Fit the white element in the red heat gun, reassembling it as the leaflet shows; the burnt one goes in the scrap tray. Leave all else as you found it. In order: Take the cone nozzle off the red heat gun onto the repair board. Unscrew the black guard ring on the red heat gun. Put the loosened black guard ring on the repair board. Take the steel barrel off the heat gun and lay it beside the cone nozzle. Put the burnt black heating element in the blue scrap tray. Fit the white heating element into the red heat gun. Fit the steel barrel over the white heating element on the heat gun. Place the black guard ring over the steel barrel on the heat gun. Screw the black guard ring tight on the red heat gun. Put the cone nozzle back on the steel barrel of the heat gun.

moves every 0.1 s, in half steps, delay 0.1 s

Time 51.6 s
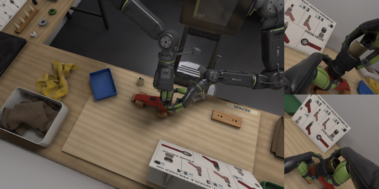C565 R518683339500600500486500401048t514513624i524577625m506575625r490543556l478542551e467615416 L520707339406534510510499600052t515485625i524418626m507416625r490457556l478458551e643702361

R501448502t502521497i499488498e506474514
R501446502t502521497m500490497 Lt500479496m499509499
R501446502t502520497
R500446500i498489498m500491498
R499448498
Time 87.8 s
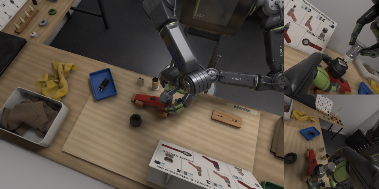C565 R519677339499600500451499587022t515527624i524564625m506564625r490543556l478541551e510617387 L520708339406534507507499600066t515492624i523411626m506412626r490460566l479461559e642692353

Lt500496500m500505500
Lt500496500i500504500m501505500
Lt500496500i500504500m501505500
Lt500501500i500504500m500500499
R499498504 Li500504500
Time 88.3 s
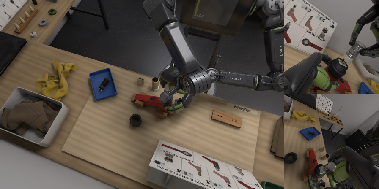C565 R519677339499600500450499587022t515527624i524564625m506564625r490543556l478541551e510617387 L520708339406534507507499600057t515489624i523417626m507416626r490460566l479461559e642692353

R499502504498500501500 Li500504500e499506502
R499504504496500501500e489506501 Li500504500
R500506506e485510500 Lt500495500i500501500m500502500
R501508504498500499500e489514496 Lt500487499i500505499m500506499r500500498l500500498
R501510502e493516496 Lt501479498i499509499m500509499r500500497
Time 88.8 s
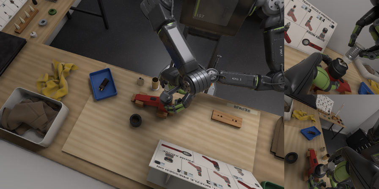C565 R519679339499600498450501587022t515527624i524564625m506564625r490543556l478541551e507618387 L520708339406534507507499600055t515488624i523419626m506417625r490460565l479461559e642693354

R501506502e495514496 Lt501480497i499510499m500510499l501500497
Lt501480497i499512499m500511499r500500497
R499500504 Lr500500497l501499498
Lm500511498l500500498
L499498504r500500497l500500498
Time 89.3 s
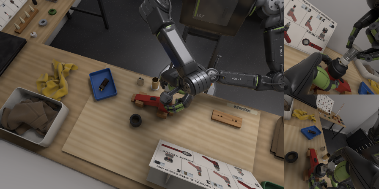C565 R519680339499600498450501587022t515527624i524564625m506564625r490543556l478541551e506620386 L520708339406534507507499600053t515486625i523420626m506417625r490460561l479460555e642693354

hold
R499502504 Lr500499497l500499498
R499506504e495512496
R499508504e493516496
R499506504e495514496 Lr500499498l500499498
hold
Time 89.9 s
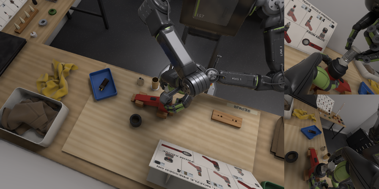C565 R519682339499600498450501587022t515527624i524564625m506564625r490543556l478541551e505622386 L520708339406534507507499600053t515486625i523420626m507417625r490459558l478459552e642693354

Rt501516496i498491498
Rt501518495i498490497m500492497 Lm499511498r500498499
R499502504t502520494m500491497
Rt501513497i499493498m500494498
Rt500503500i500499500m500499500
Rt500498500i500502500m500502500
Rt500497500i500504500m500504500
Rt500494500i500509500m500508500r500499501l500500501
Rt500486500i500515500m500515500r500498503l500500503
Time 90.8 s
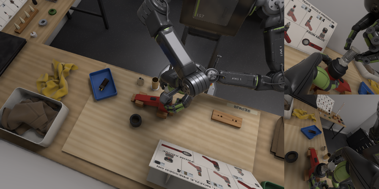C565 R519682339499600498450501587026t515525624i524565626m506565625r490543556l478541551e505622386 L520708339406534507507499600053t515486625i523420626m506417625r490457556l478458551e642693354

Rt500490500i500512500m500512500r501497504l500499503
Rt500495500r500499506l501498505
Ri500501500l501499503
Rr500500503l500500503
Rr500500502l500500502
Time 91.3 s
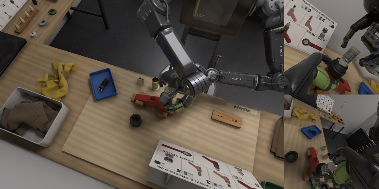C565 R519683339499600498450501587050t515514625i524579626m506580626r490541563l478540557e505622386 L520708339406534507507499600053t515486625i523420626m506417625r490457556l478458551e642693354

Rr500500502
R499492504r500500502
R501478504l501500501e511484504
R500462506e522468505
R500448506502498499500r500500501e532456512
R496448513502496499500l500499501e524454516
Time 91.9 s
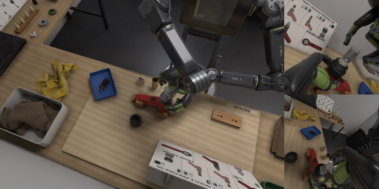C565 R519677340499600499450501587050t515514625i524579626m506580626r490541565l479540559e508615388 L520708339406534507507499600053t515486625i523420626m506417625r490457556l478458551e642693354

R486462531502488501500e487462523
R477484554502478501500t500496500i500504500m500504500
R470504570500464500500
R471522575500450500500
R477544568500438500500
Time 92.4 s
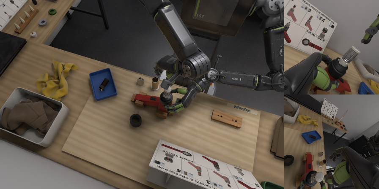C565 R514673352499600499432500574056t515511625i524582626m506583625r490541566l479539560e497604399 L520708339406534507507499600053t515486625i523420626m506417625r490457556l478458551e642693354

R482562559502428501500
R482568553502422501500
R481572549502420501500
R483576543500424500500e459514519
R486578538500430500500e465520510
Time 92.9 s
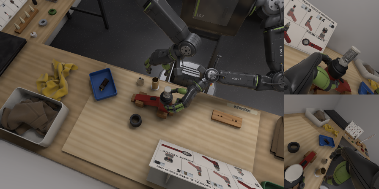C565 R509688365499600500402499520058t515511625i524583626m506583625r490541566l479539560e486604405 L520708339406534507507499600053t515486624i523420626m506417625r490457556l478458551e642693354

R490576526500442500500e465540500 Lt500480497i500511499
R493572515500456500500e459560492
R498554508500472500500e463562491
R501534504500484500500e471550493
R501514502500492500500
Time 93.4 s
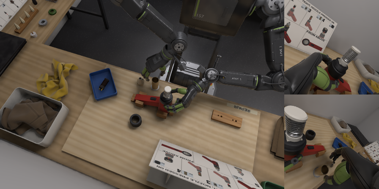C565 R507709370500600500404500470058t515511625i524583626m506583625r490541566l479539560e475618405 L520708339406534507507499600053t515486625i523420626m506417625r490457556l478458551e642693354

hold
hold
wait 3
R500498500
R502498501
hold
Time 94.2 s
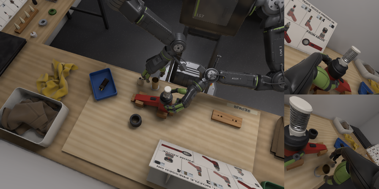C565 R507710370500600500405500468058t515511625i524583626m506583625r490541566l479539560e475619405 L520708339406534507507499600053t515486625i523420626m506417625r490457556l478458551e642693354

hold
R503514505
R506528506
R505536504
R501536502e496538486
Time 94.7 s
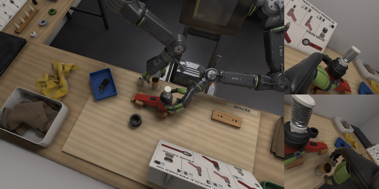C565 R508714371500600500405500468058t515511625i524583626m506583625r490541566l479539560e476622402 L520708339406534507507499600053t515486625i523420626m506417625r490457556l478458551e642693354

R499530502e488542492
R498520501e490532497
Re494516500
hold
hold
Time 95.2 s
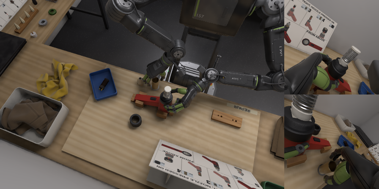C565 R508720371500600500405500468058t515511625i524583626m506583625r490541566l479539560e474629401 L520708339406534507507499600053t515486625i523420626m506417625r490457556l478458551e642693354

Rt500506500i500495500m500495500
hold
Rm500495500
Rt500504500i500495500m500495500
Rt500504500i500494500m500495500
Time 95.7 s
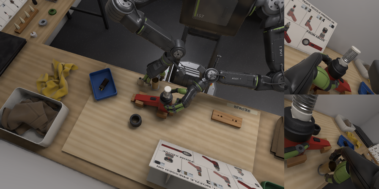C565 R508720371500600500405500468046t515517625i524577626m506577626r490541566l479539560e474629401 L520708339406534507507499600053t515486625i523420626m506417625r490457556l478458551e642693354

Rt500504500i500494500m500495500
Rt500504500i500494500m500495500
Rt500504500i500494500m500495500
Rt500505500i500494500m500495500
Rt500505500i500494500m500495500
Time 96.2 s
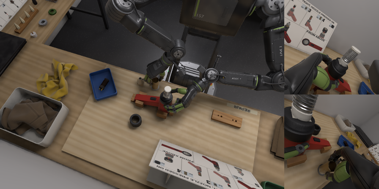C565 R508720371500600500405500468033t515522625i524569626m506570626r490541566l479539560e474629401 L520708339406534507507499600053t515486625i523420626m506417625r490457556l478458551e642693354

Rt499500500i500499500m500494500
Rt500505499i499496499m500498499
Rt501513497i499494498m500496498r500500497l500501498
Rt501518496i499492498m500495497l501500497
Rr500500497l501501497
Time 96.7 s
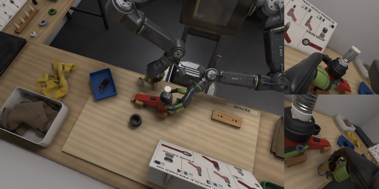C565 R508720371500600500405500468029t515523625i524566626m506568625r490541564l479539558e474629401 L520708339406534507507499600053t515486625i523420626m506417625r490457556l478458551e642693354

Rt501517496i499491498m500492498r500500497l501501497
Rt502517496m500492497r500500497
Ri498490497r500500497l500500498
Rt502518496m500492497r500500497l500500498
Rl500500498
Rr500501497l500501498
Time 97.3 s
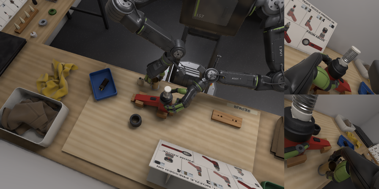C565 R508720371500600500405500468028t515523625i524566626m506567625r490541559l479540554e474629401 L520708339406534507507499600053t515486625i523420626m506417625r490457556l478458551e642693354

R499496502t503519495m500492497l500501498
R499482502
R499464504r499501499l500501499
R501442504
R503424503
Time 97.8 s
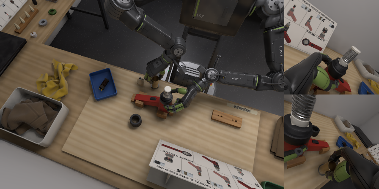C565 R508713371500600500405500468028t516524625i524566626m506567625r490542557l478542551e473624404 L520708339406534507507499600053t515486625i523420626m506417625r490457556l478458551e642693354

R506414494r500501499
R509412484
R512412474
R514408469
R513404464e521454515
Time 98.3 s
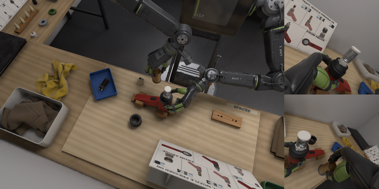C565 R510690366500600500405500468028t516524625i524566626m506567625r490543556l478542551e474612410 L520708339406534507507499600053t515486625i523420626m506417625r490457556l478458551e642693354

R514402462e523456513
R513402464e522462509
R512406466e523466507
R511410464
R514420460
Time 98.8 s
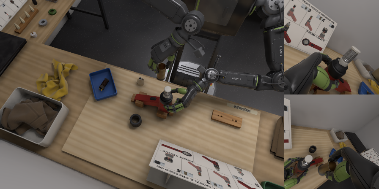C565 R513667356500600500405500468028t516524625i524566626m506567625r490543556l478542551e479603412 L520708339406534507507499600053t515486625i523420626m506417625r490457556l478458551e642693354

R518442449
R521468437
R521492439
R517508453
R510518474
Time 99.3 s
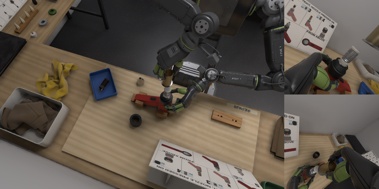C565 R518657340500600501405500468028t516524625i524566626m506567625r490543556l478542551e491602404 L520708339406534507507499600053t515486625i523420626m506417625r490457556l478458551e642693354

R505522491
R502514501
R501504502498500499500
hold
hold
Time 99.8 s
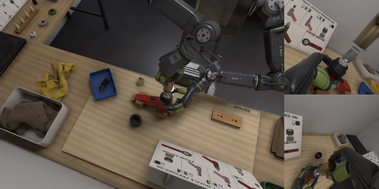C565 R519661338500600500405500468028t516524625i524566626m506567625r490543556l478542551e491603403 L520708339406534507507499600053t515486625i523420626m506417625r490457556l478458551e642693354

R499502504498500499500
R496506505
R496510507498500499500
R498512508
R500512506498500499500
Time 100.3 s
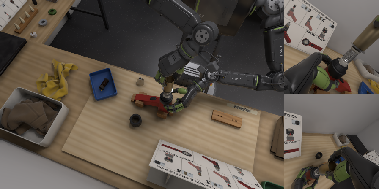C565 R519663339500600499405500468028t516524625i524566626m506567625r490543556l478542551e490604403 L520708339406534507507499600053t515486625i523420626m506417625r490457556l478458551e642693354

R499510504
R499504502
hold
hold
hold
R499512502
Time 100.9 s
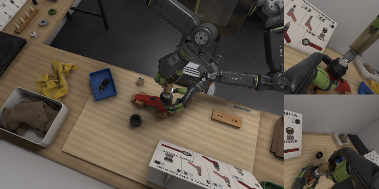C565 R519665339500600498405500468028t516524625i524566626m506567625r490543556l478542551e490605403 L520708339406534507507499600053t515486625i523420626m506417625r490457556l478458551e642693354

R499528502
R499542504
R499546504t501519495
R499538504
R499528502e502508492
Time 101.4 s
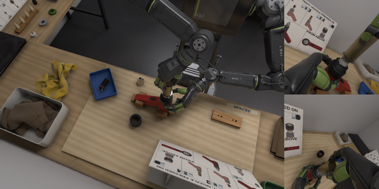C565 R519674339500600498405500468028t516524625i524566626m506567625r490543556l478542551e489609400 L520708339406534507507499600053t515486625i523420626m506417625r490457556l478458551e642693354

R499518502
R501514504
hold
hold
R499500502
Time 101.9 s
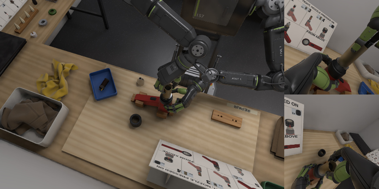C565 R519679339500600498405500468028t515524625i524566626m506567625r490543556l478542551e489610399 L520708339406534507507499600053t515486625i523420626m506417625r490457556l478458551e642693354

hold
Rt501514496i499493498m499494498
Rt500505499i500498499m500498499
Rt500499500i500501500m500501500
Rt500497500i500503500m501503500
Rt500495500i500505500m500505500
Rt500485500i500518500m500516500r500500503l501498502
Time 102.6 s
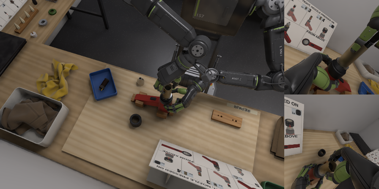C565 R519679339501600498405500468033t515521624i524568625m506570625r490543556l478542551e489610399 L520708339406534507507499600053t515486625i523420626m506417625r490457556l478458551e642693354

Rt500489500i500515500m500513500r500499504l500499503
Rt500493500i500510500r500498507l501498505
Ri500502500r500499504l500499503
Rr500501503
Rt500501500r500500502l500500502
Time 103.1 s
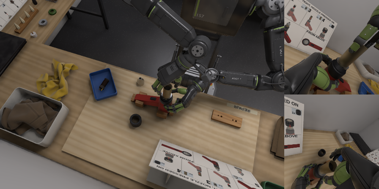C565 R519679339500600498405500468059t515509625i524584626m506583625r490542563l478540556e489610399 L520708339406534507507499600053t515486625i523420626m506417625r490457556l478458551e642693354

Rr500500502
R499496502
R501482502r500500502l500500502
R501466502502500501500r500499501
R500450500r500499501
R494444498502500501500l501500501
R474456490502498501500
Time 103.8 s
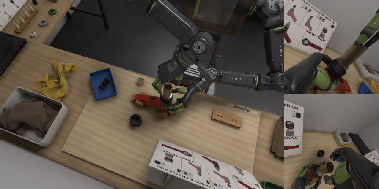C565 R519671339500600499405500468059t515510625i524584626m506583625r490540566l478539559e490606401 L520708339406534507507499600053t515486625i523420626m506417625r490457556l478458551e642693354

R451476481500494500500
R428496470500492500500
R416512462500488500500t500494500i500506500m500506500
R415536464500484500500t500491500i500508500m500509500
R425560471498480501500
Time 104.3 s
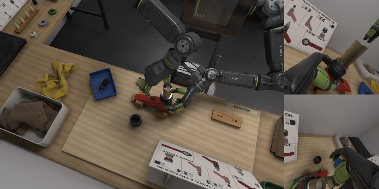C565 R502669331500600500408500461064t515508625i524587626m506586625r490540566l479539560e481611404 L520708339406534507507499600053t515486625i523420626m506417625r490457556l478458551e642693354

R438580477498476501500
R449592482498472499500
R459594483498472499500i500501500
R465592483500474500500e480546498
R471590485498476499500
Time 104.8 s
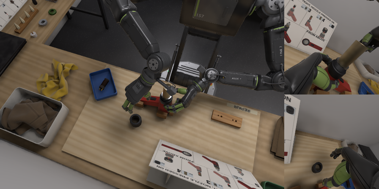C565 R487692325500600500419500441076t515501625i524592626m506592625r490540566l479539560e472624405 L520708339406534507507499600053t515486625i523420626m506417625r490457556l478458551e642693354

R476590489498476501500
R483588493498480501500
R491580495498484499500
R496562501498488499500
R499540504498492499500
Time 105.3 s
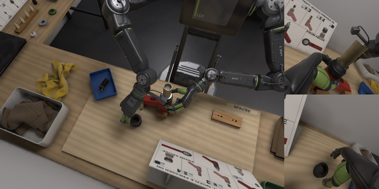C565 R482715322500600500432500427076t515501624i524592626m506592625r490540566l479539560e469636404 L520708339406534507507499600053t515486625i523420626m506417625r490457556l478458551e642693354

R501518504
R501504502500500500500
hold
hold
R503510505
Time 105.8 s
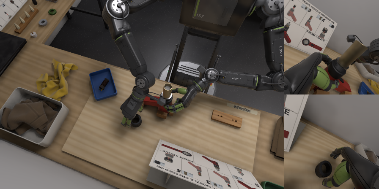C565 R482719322500600500433500425076t515501624i524592626m506592625r490540566l479539560e469637404 L520708339406534507507499600053t515486625i523420626m506417625r490457556l478458551e642693354

R504522507
R501530509
R500528506
R499524504
R501518502
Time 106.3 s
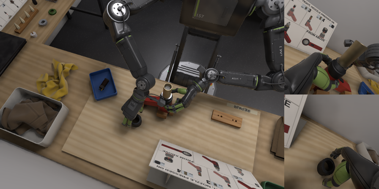C565 R482725323500600500433500425076t515501624i524592626m506592625r490540566l479539560e469640403 L520708339406534507507499600053t515486625i523420626m506417625r490457556l478458551e642693354

hold
hold
R499498502
Rt500504500i500496500m500495500
hold
Rt500504500m500495500
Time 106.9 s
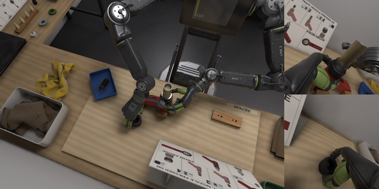C565 R482728323500600500433500425072t515503625i524590626m506590625r490540566l479539560e469642403 L520708339406534507507499600053t515486625i523420626m506417625r490457556l478458551e642693354

Rt500504500i500496500m500495500
Rt500504500m500495500
Rt500504500i500496500m500495500
Rt500504500i500496500m500495500
Rt500504500i500496500m500495500
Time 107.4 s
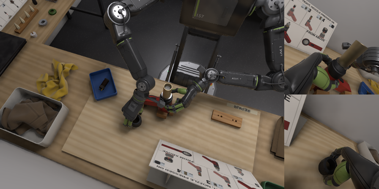C565 R482728323500600500433500425061t515508624i524585626m506583625r490540566l479539560e469642403 L520708339406534507507499600053t515486625i523420626m506417625r490457556l478458551e642693354

Rt500504500i500496500m500495500
Rt500504500i500495500m500495500
Rt500504500i500495500m500495500
Rt500499500i500495500m500500501
Rt500507499i499497499m500498499
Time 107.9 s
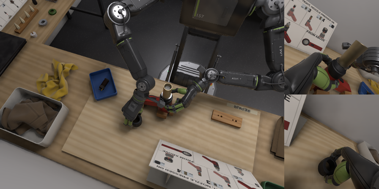C565 R482728323500600500433500425051t515512625i524579626m506576625r490540566l479539560e469642403 L520708339406534507507499600053t515486625i523420626m506417625r490457556l478458551e642693354

Rt501521497i499492499m500492498r500500498l500500498
Rt503534492i498486497m499485495r500500497
Rt503535491i498483497m499484495l501500497
Rt503535491i498480496m499482494r500500497
Rr500500497l501501498
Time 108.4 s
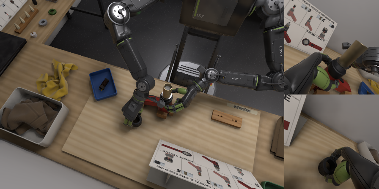C565 R482728323500600500433500425047t515515624i523579625m506575625r490540563l479539557e469642403 L520708339406534507507499600053t515486625i523420626m506417625r490457556l478458551e642693354

Rl500500498
Rm500483495r500500497l500500498
hold
Rr500501497l500501498
hold
R500488500
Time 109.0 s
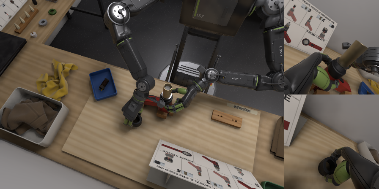C565 R482728323500600500433500425047t515515624i523578625m505574625r490541558l479541553e469642403 L520708339406534507507499600053t515486625i523420626m506417625r490457556l478458551e642693354

R500472500500498500500r500501498l500501498
R501448502500496500500
R505428506500494500500
R512412510500492500500r499502499
R521404513500486500500e495442524
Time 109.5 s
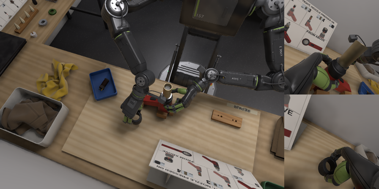C565 R483713323500600500437500423047t515515624i524578625m505574625r490542556l478542551e467634407 L520708339406534507507499600053t515486625i523420626m506417625r490457556l478458551e642693354

R529402515500482500500
R536402519500478500500
R537404522500476500500
R535406521500474500500
R536406519502474501500
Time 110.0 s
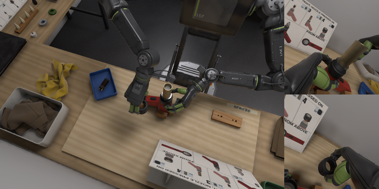C565 R492688328500600499454499411047t515515624i524578625m505574625r490543556l478542551e465620415 L520708339406534507507499600053t515486625i523420626m506417625r490457556l478458551e642693354

R539406516502476499500
R543404517501476498500
R548406521500476500500
R556424528500476500500e512466514 Lt499480497i501510499
R567448533500478500500
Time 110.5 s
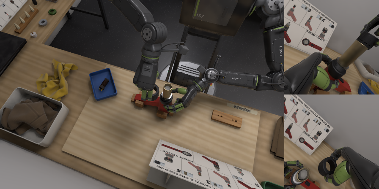C565 R504664333500600500475500403047t515515624i524578625m505574625r490543556l478542551e466611421 L520708339406534507507499600053t515486625i524420626m506417625r490457556l478458551e642693354

R567474533500484500500
R560494529500488500500
R544510522501492498500
R523522513
R508522507500498500500
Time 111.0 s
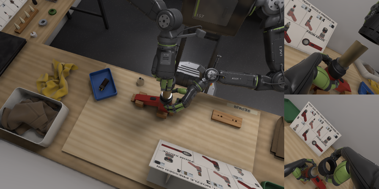C565 R517663339500600500485500401047t515515624i524578625m505574625r490543556l478542551e468609421 L520708339406534507507499600053t515486625i525420626m506417625r490457556l478458551e642693354

hold
hold
hold
R499504502t502535490m501484495
R499510504
R501514504
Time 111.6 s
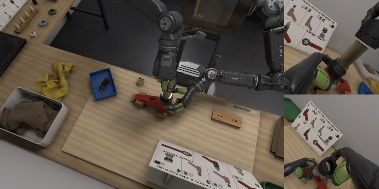C565 R517666340500600500486500401047t514515624i524578625m506575625r490543556l478542551e468610420 L520708339406534507507499600053t515486625i525420626m506417625r490457556l478458551e642693354

R501512502
R501508502
Lt500480497i499510499
R501498502
hold
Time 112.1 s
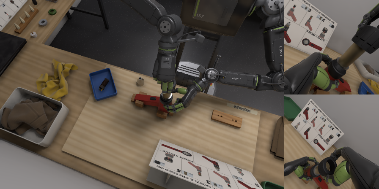C565 R517668340500600500486500401047t514515624i524578625m507575625r490543556l478542551e468610420 L520708339406534507507499600053t515486625i524420626m506417625r490457556l478458551e642693354

R501500502
R502514501
R502530501
R504542501e500512487
R503550503e500514485
R501550502t504535490e498518487
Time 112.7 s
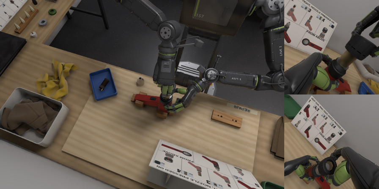C565 R518676339500600500486500401047t514515624i524578625m507575625r490543556l478542551e467612418 L520708339406534507507499600053t515486625i524420626m506418625r490457556l478458551e642693354

R499546502
R499534502
R501524502
R501518502
R501514502
